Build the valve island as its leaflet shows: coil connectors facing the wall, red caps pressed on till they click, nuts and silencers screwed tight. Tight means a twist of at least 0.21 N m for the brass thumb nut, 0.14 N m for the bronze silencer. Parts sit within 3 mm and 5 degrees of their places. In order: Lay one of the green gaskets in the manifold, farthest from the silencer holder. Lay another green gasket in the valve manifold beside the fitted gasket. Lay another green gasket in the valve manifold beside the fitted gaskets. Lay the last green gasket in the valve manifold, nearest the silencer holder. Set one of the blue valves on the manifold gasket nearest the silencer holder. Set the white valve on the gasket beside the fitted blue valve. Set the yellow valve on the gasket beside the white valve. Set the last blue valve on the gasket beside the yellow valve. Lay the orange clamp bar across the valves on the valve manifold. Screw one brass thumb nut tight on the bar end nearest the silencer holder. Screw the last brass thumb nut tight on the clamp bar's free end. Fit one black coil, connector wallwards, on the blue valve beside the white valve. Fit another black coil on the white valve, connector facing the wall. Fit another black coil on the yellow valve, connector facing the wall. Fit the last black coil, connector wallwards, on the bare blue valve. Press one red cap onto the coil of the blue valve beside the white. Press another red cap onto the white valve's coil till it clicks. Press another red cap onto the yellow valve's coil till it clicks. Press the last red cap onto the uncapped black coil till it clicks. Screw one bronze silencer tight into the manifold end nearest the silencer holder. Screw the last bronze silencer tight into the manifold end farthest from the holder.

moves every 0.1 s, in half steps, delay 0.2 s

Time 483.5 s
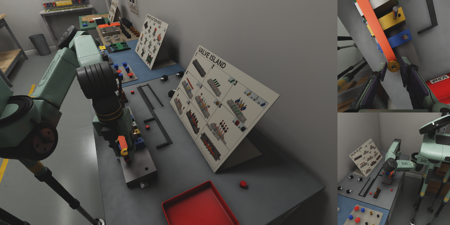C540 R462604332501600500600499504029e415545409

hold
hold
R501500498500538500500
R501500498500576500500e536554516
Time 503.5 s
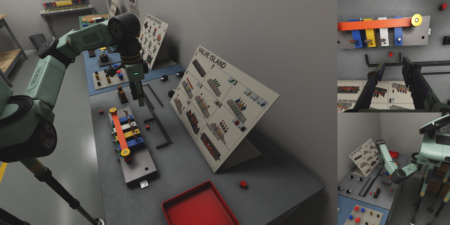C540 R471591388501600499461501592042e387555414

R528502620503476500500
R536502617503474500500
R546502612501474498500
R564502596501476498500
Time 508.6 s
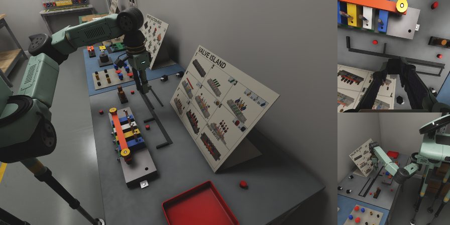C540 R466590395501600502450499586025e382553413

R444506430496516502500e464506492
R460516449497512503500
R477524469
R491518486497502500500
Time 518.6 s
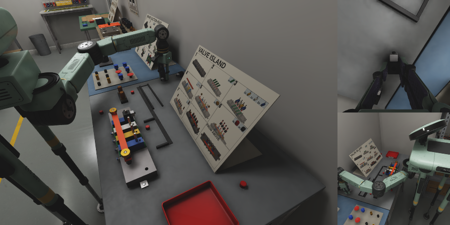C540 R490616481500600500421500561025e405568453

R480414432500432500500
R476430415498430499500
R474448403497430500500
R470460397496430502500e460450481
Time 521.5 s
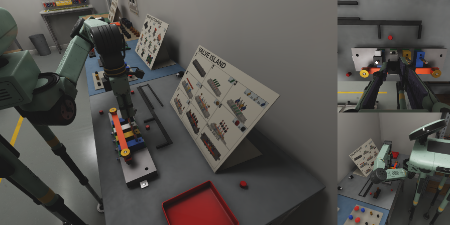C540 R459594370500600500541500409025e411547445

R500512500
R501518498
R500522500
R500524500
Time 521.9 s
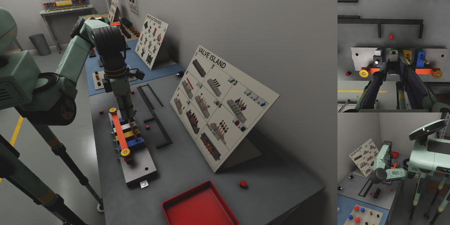C540 R459596370498600500541500409025e411547445

R500528500
R500528500
R498524499
R500518500
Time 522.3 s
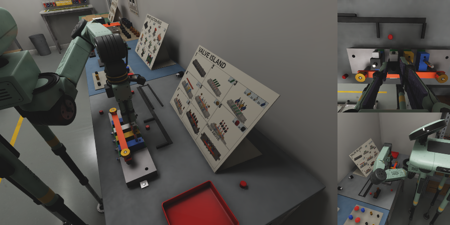C540 R459602370498600500541501409025e412549446

R500514500
R500510500
hold
hold
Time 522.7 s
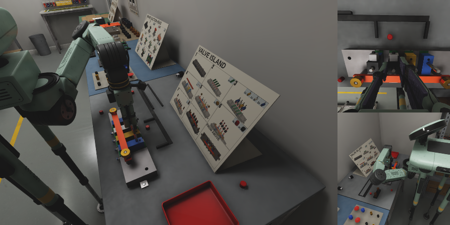C540 R459606369498600500541500409025e412550446

R500500500500500500510
R500500500500500500507
hold
hold
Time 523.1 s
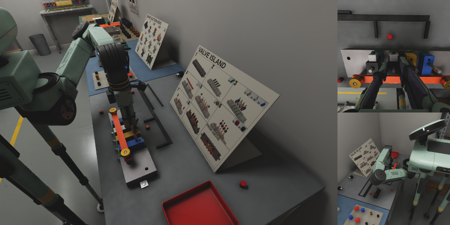C540 R459606369499600500541500409029e412550446

hold
hold
R500470500
R502440504
R512434529501500498500
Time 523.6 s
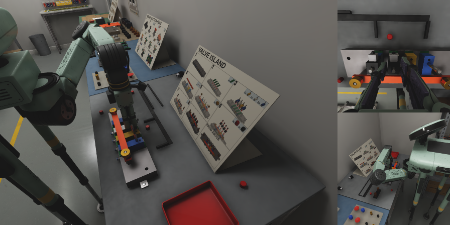C540 R459602369499600500541500409033e412549446

R525444556501500498509e477514511
R538468584500498497500
R548488606501498496500
R552500614503498497500
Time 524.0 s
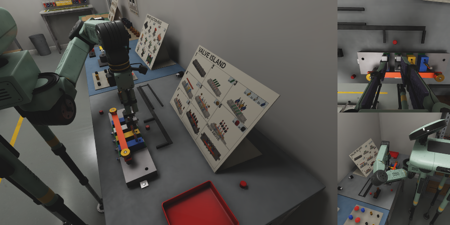C540 R464592380501600500541500409038e406551447

R552500614503498497500e459506504
R552500614504498495500e463496500
R549500614e482506503
R552502614504498495500e496514505
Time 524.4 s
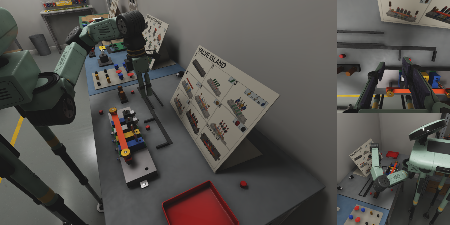C540 R475592405503600500542499409042e399555449

R553502618504498495500e493490496
R552500614504498495500e498482493
R552498617504498495500
R553500616502498494500
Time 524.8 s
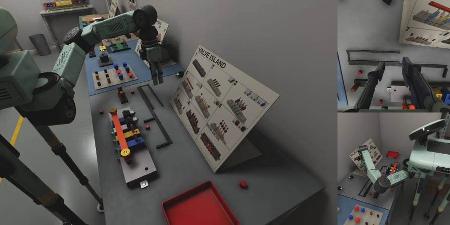C540 R487592432505600502544499410042e398555449

R553502616505498494500
R553504616505498494500
R552508614504498495500
R552514617504498495500
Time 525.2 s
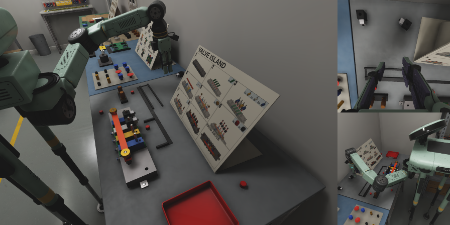C540 R496592453508600503545499411042e405557450

R553522613504498495500
R551536609505498494500
R546552602505498494500
R537568583504498495500
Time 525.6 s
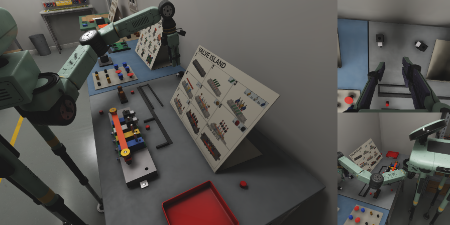C540 R507597477510599503546498411042e418561449

R528576559504498495500
R517570536
R510556516
R503530505
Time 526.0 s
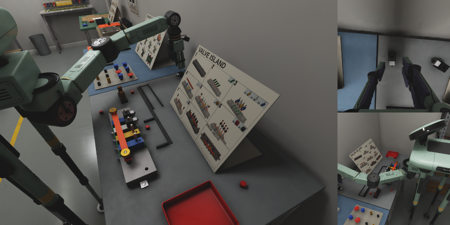C540 R513613491512599505547498412042e426568448

R502510501
R500500500
hold
R500504500
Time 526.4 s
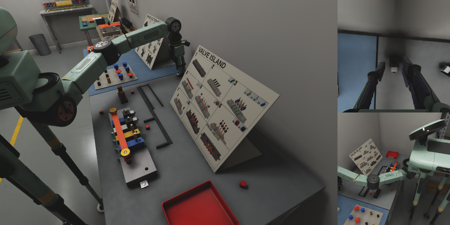C540 R513615491513599506547499412042e425570449

R504522501
R509538502
R509536502
R506520502
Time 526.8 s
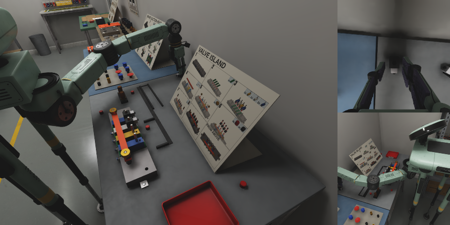C540 R514619491513599505547499412042e426572449

R502508501
hold
hold
R500500500500500500481
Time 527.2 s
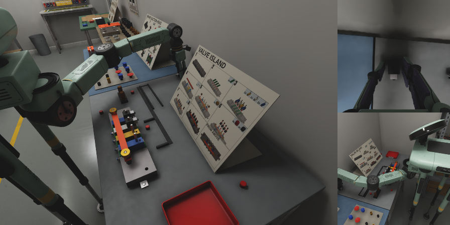C540 R515622492513599506547499412042e427574449

hold
hold
hold
hold
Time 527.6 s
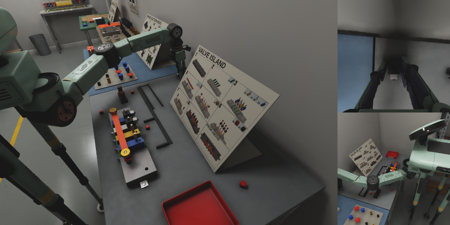C540 R515622492513599506547499412026e427574449

hold
R500500500500500500496
hold
hold
hold
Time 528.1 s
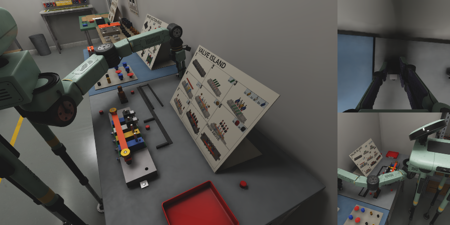C540 R515622492513599506547499412025e427574449

hold
R498470496502506501500
R495436488502518501500
R488410465503542505500
R478404443505564510500
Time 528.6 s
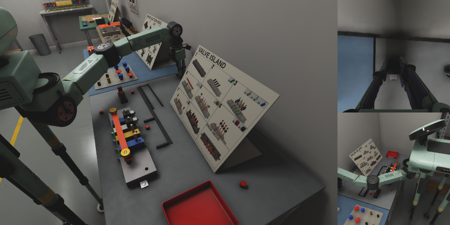C540 R514613490512599505538500408025e426570449

R469414420505574510500
R461432405504576511500
R458450397502576510500
R457462388501576511500
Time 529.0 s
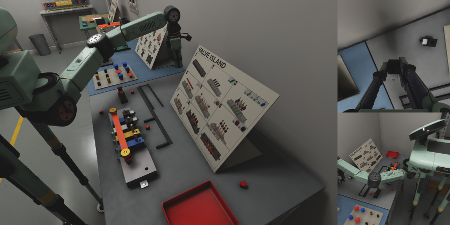C540 R508598475509599505492506400025e419561449

R455472384499578510500
R455480384499576510500e464476498
R454488385498576509500e470478498
R454494380496578510500
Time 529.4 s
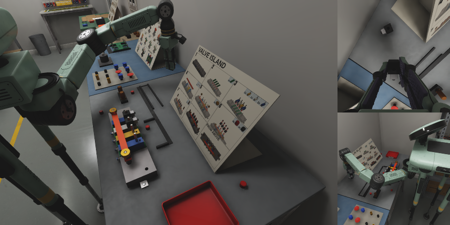C540 R498591448504600503434505425025e410557449

R454498380495578509500
R455500384495576509500e491492498
R455500384493576508500e495480493
R454500380493576508500e507490495
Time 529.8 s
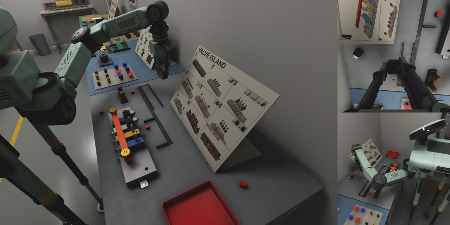C540 R488591423499600501404499473025e406555449

R454500380493576508500
R454500383492576506500
R455500381492578506500e541504496
R454500383490578505500e539482486
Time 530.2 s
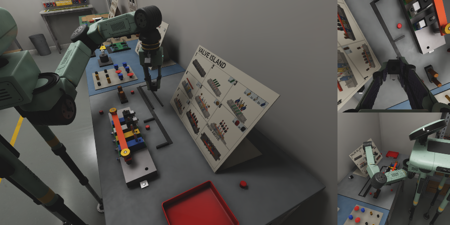C540 R480590400495600499403495522025e410554448

R454500380489578506500e551486484
R454500383489576506500e570502484
R459502389488570505500
R464504402489562504500
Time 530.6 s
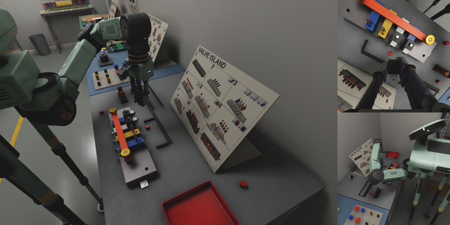C540 R470590376490599498430495571025e421552445

R473514428490546502500
R484524457493526502500
R492518479496512502500
hold
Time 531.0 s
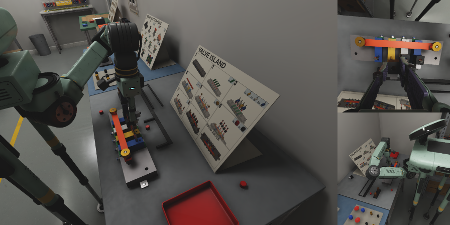C540 R464593360487599496458498591025e434555442

hold
R500500500
hold
R500502500500502500500
R500506500
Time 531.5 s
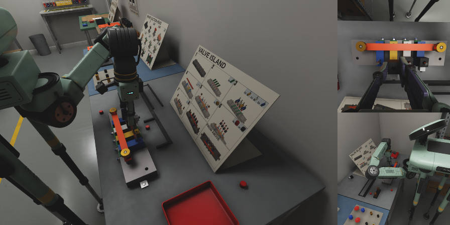C540 R464594359487599495460499591025e435556441

R501510498
R501514498
R500518500
R499522502
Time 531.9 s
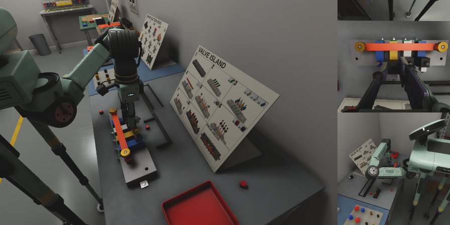C540 R464596359487599496460499592025e435557442

R500526500
R500528500e497506503
R500526500
R500522500
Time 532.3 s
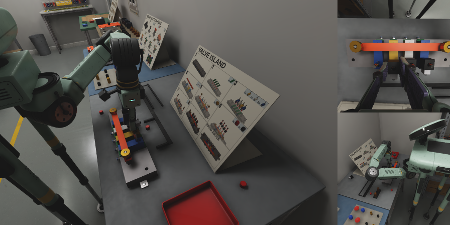C540 R464602359487599496461499592025e435559442

R500516500
R500512500
hold
hold
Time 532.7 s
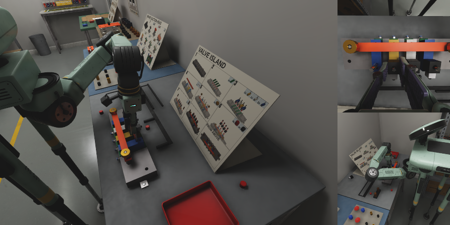C540 R464606359487599496460499592025e435561443

R500500500500500500510
R500500500500500500507
hold
hold
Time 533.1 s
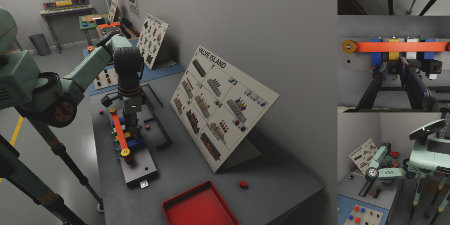C540 R464606359487599496461499592032e435561443

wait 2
R500470500
R502440504500496500500
R510434525503474500500
R519448551506446502509
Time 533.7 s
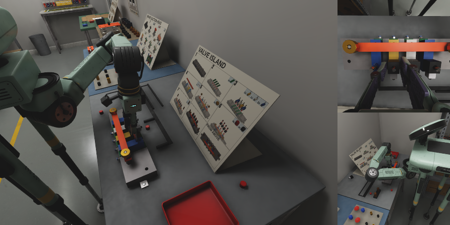C540 R464601359487599495460499592033e435558442

R529468579506424502500e419466517
R538486600507410504500e405470518
R540498607507406504500
R541500605507404504500
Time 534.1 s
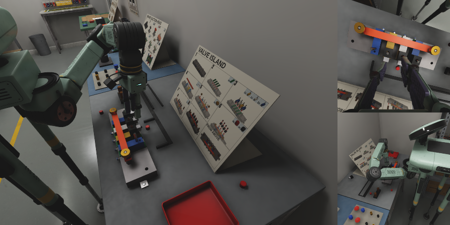C540 R469592372488599493425496566042e419551445

R541500605509404505500
R540500607509404505500e459484498
R541500608508402507500e473498503
R541502605505404507500
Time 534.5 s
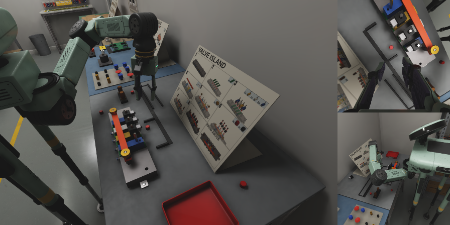C540 R478592395490599491401490500042e406547446

R542502606505404507500e492500501
R541500605506404508500e504504501
R541500605506404508500e513498498
R542502603505404510500
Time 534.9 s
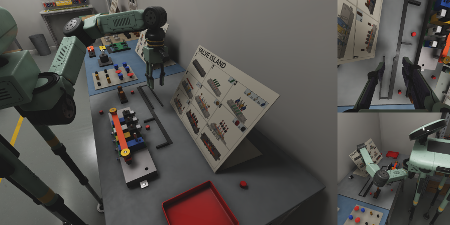C540 R487592421492599487433485427042e405548446

R545502603505404510500
R551500603504404511500
R562500597504404511500
R575502581504404511500
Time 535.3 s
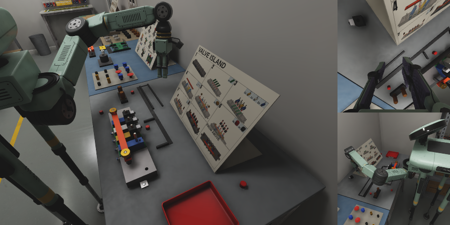C540 R495592441494599484490484402042e411545444

R593502552504402514500
R602508517501404514500
R599534491501404514500
R582562479502406515500
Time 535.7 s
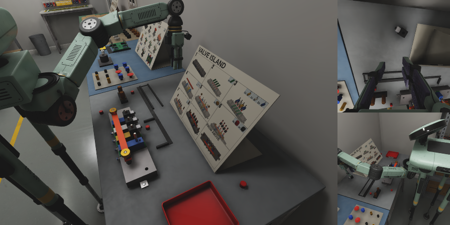C540 R511592456496598481559487420042e432548439

R558582479501412514500
R533586486501426511500
R515576492499450507500
R507554495500476503500
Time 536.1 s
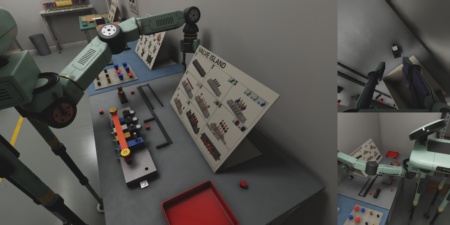C540 R526605453498598479597496474042e442554437

R503530497
R501508498500498500500
hold
hold
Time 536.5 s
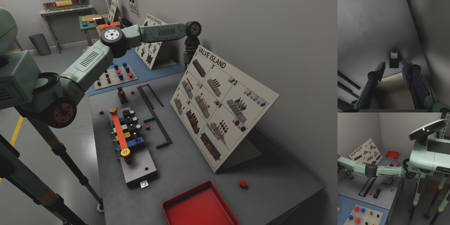C540 R527615453499598479600499491042e442557438

hold
hold
R501500498
hold
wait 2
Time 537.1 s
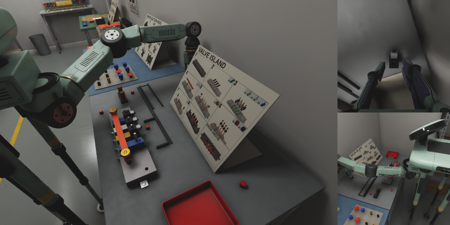C540 R528615452499598479600499492042e442557438

R500522494501500498500
R498540490
R499538492
R501522496
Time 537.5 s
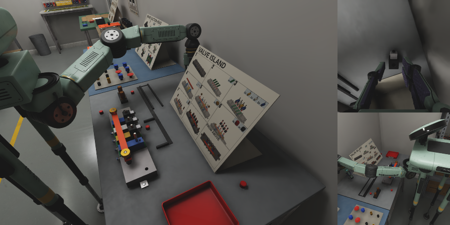C540 R527619451500598479600498491042e440558439

hold
hold
R499500502502500501481
hold
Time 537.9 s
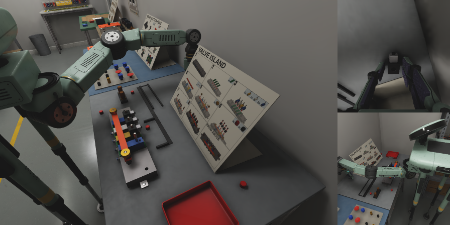C540 R527622451500598479600498491042e440559440

R500500500500500500500
hold
hold
hold
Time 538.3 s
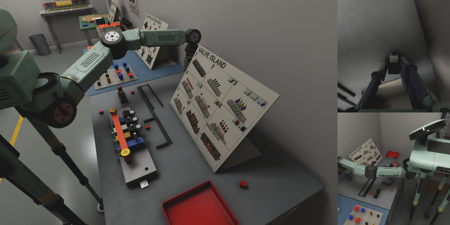C540 R527622451500598480600499492026e440559440

hold
R500500500500500500496
hold
hold
hold
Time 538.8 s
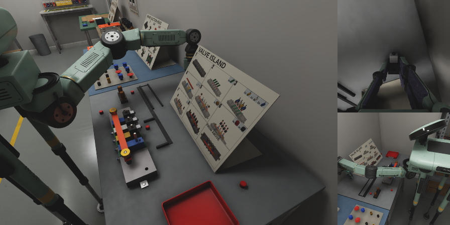C540 R527622451500598480600499491025e440559440

hold
R500488500
R500474500
R498450499500502500500
R497430500500506500500
R489406504501514498500
